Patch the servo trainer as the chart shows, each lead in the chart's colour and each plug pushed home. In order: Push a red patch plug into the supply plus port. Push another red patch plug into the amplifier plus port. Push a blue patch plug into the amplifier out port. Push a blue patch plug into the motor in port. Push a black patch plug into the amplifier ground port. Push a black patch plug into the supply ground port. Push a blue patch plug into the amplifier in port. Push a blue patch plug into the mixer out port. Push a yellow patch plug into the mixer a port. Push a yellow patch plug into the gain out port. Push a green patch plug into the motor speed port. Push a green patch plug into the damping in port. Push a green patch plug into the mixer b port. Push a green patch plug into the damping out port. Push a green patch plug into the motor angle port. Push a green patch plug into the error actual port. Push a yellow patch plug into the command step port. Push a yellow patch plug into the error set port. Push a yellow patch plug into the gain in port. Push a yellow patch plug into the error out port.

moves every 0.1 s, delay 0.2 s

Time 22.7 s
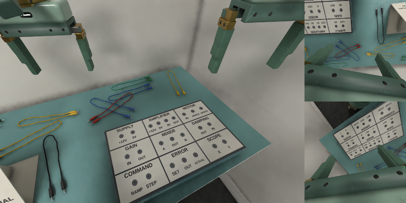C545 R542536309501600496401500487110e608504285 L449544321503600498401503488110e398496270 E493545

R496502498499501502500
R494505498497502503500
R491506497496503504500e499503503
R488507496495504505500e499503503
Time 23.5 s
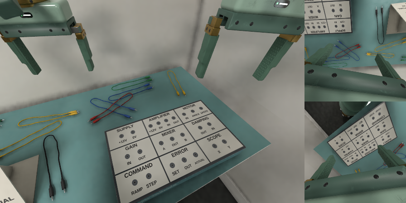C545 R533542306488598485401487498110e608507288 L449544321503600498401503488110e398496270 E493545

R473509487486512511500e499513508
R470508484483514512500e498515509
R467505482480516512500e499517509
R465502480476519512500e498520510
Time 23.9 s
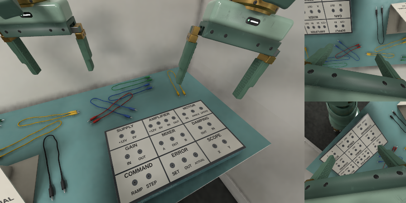C545 R523545301471591471404475517110e607512292 L449544321503600498401503488110e398496270 E493545

R463497481472521512500e499520509
R462492481468522511500e498521509
R462487482463524509500e498524509
R462483486458526507500e499526508
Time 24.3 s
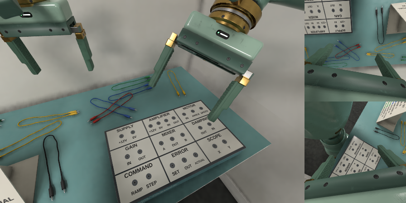C545 R508545294447570452419475553110e605520296 L449544321503600498401503488110e398496270 E493545

R464478492453527506500e498528507
R466474500449526504500e499528506
R469474509444526501500e498529505
R471476519439525499500
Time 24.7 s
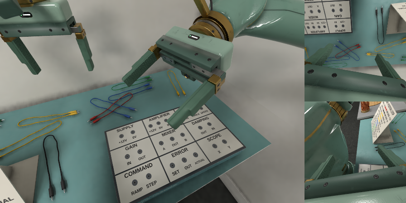C545 R493537290423529444446517583110e604530299 L449544321503600498401503488110e398496270 E493545

R475480528435523497500
R479488537431522496500
R483499545428520495500e499535499
R487511551425519495500e499536497
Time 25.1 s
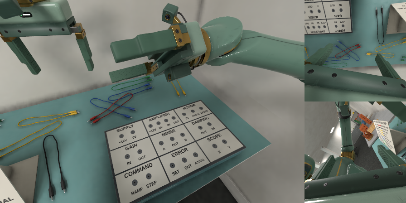C545 R482529299406489466473584546110e603542300 L449544320503600498401503488110e398496270 E493545

R490523554424519495500e498533496
R494531553428519494500e498527496
R497536548434519494500e497519498
R500534542443520494500e494511501
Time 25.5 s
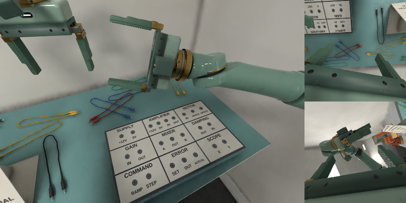C545 R477536320402484511481586452110e602554300 L449544321503600498401503488110e398496270 E493545

R503536532450520492500
R507537524455520490500
R511538516458519490500
R514539508460519489500e493499504
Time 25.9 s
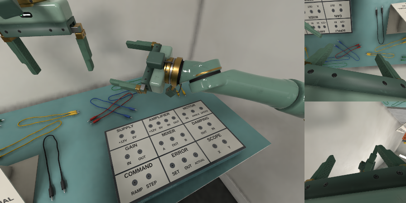C545 R478550335409514540466533412110e600557300 L449544320503600498401503488110e398496270 E493545

R517540501462518488500e493501503
R519539494466517487500e494500503
R522536489469517486500e494498504
R524533484472516485500e494499504
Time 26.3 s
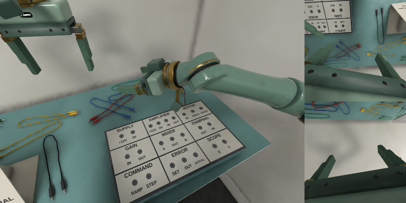C545 R485569337428555543442488419110e598558301 L449544321503600498401503488110e398496270 E493545

R525528482475515485500e494499504
R526524481479513484500e494498504
R526520481482512484500e493498504
R526515482485511485500e494498503
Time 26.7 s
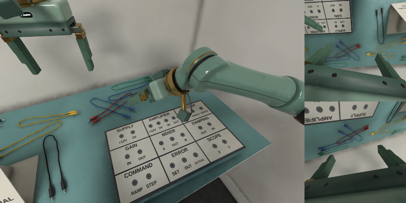C545 R496581330451581532424478440110e596557302 L449544320503600498401503488110e398496270 E493545

R525511483488509486500e495500502
R524508484490508486500e495499503
R522505487492507487500e495498503
R519503490494505489500e495498503
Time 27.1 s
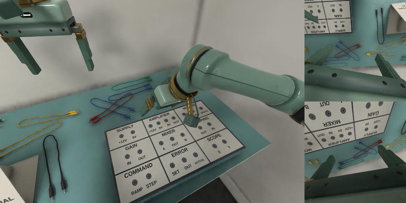C545 R506586324472593523412484454110e594558303 L449544321503600498401503488110e398496270 E493545

R517501492496504490500e496498502
R515500493497503491500e496498502
R512499494498503492500e496498502
R510499496499502493500e497499502
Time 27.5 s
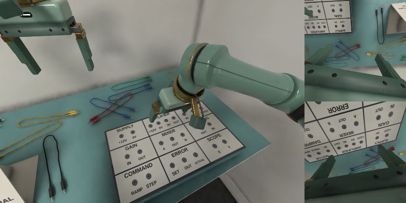C545 R513587321484597519409493460110e593557304 L449544321503600498401503488110e398496270 E493545

R508499497499501495500e498499501
R507499498499501496500e499500501
R505499498e499500501
Re499500500
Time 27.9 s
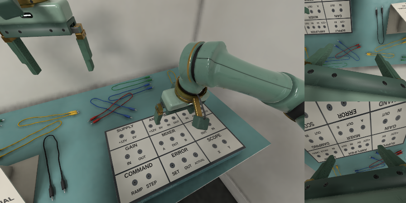C545 R517587319493598517408500462110e592557304 L449544321503600498401503488110e398496270 E493545

R501499499500500499500
hold
hold
hold
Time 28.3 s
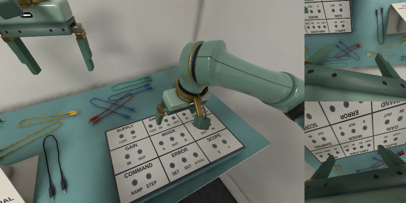C545 R517587319494598517407501462110e592557305 L449544321503600498401503488110e398496270 E493545

R494498499502498501460 L502509509502504500460
R488496497504495502460 L503520519504508500460
R482495496506493502460 L505531529506511500460
R478494497507492503470e483508505 L508537534507514500460
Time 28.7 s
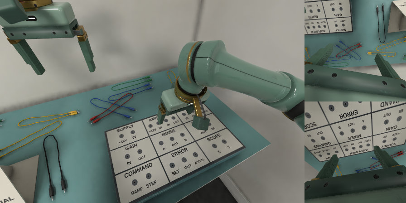C545 R515586319492598520409500459070e590557305 L450548325503600501400503494077e398499273 E493545

R476493497507491504500e482511504 L509540537508516500460
R477494496506490504500e483512502 L508540540508516499483
R477494495507490504500 L509538539509515499500
R476494495507490505500 L509537537509515498500
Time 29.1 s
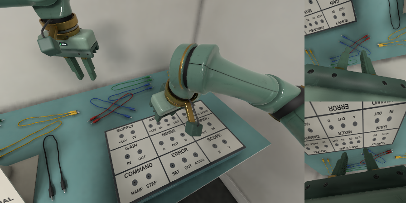C545 R505583317484595527415501448040e583561307 L453564340505599509401503515022e401512282 E493545

R476494495506491505500 L511537537509516498500
R476495495506491505500 L512539538508516497500
R477495495506491505500e481518498 L511539538508516497500
R477494494506490505500e481521496 L510538538508515496500
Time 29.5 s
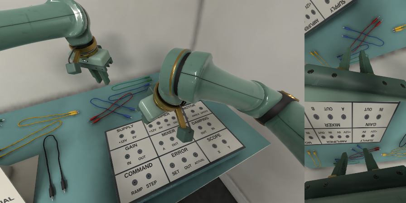C545 R495581315474591533423501437040e576565307 L458580356511598518407503537022e406528289 E493545

R476494495506490506500 L510539537508515496500
R476493496506491506500 L511540535508515496500
R478494495505491505500 L510541529508514496500
R480493495504492505500 L507540523507512496500
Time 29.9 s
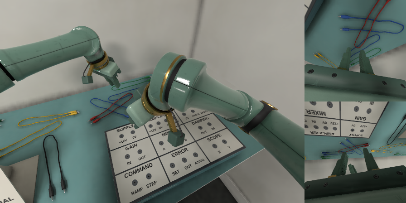C545 R484578313461585536433501425040e568573305 L463599373522595524420504559022e414543294 E493545

R485495496503494504500e487514493 L504534515505508497500
R489497497503496503500 L502526508503505498500
R494498497502498502500 L501514503502503499500
R498499498
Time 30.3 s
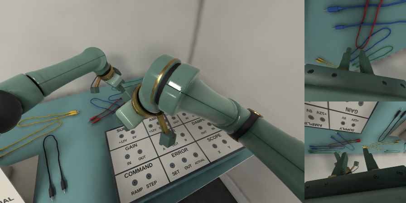C545 R478577312454581536440502420040e562578303 L465612378529592526427504568022e421553295 E493545

hold
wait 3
L501498500
hold
hold
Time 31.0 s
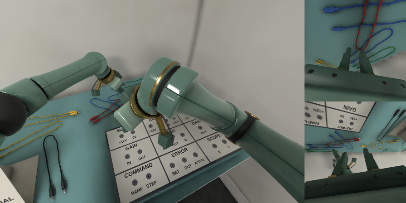C545 R478576311454581536440501420040e562579303 L465613378529592526427503568022e421554295 E493545

hold
L499509499500499500489
L499520500501498500500
L499529501501497500500
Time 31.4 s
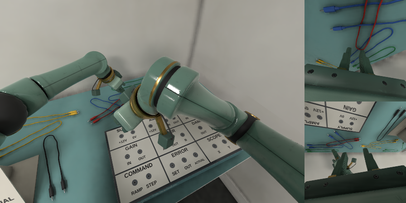C545 R478576311454581536440502420040e562579303 L465614378529592526427503568011e422555295 E493545

L499531502500497501500
L499528501500497501500
L500523501
L500515500
